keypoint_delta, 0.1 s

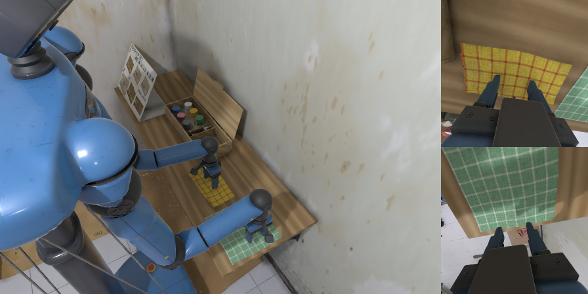R 121 1024 559, 0 100 0, 88 0 47, 50. L -54 1070 856, 0 100 0, 52 0 -85, 60. Base. Camera 1900, -1 71 71, 100 1 0

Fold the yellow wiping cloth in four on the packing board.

R500500500 L501511502502500499501501498 B500500500
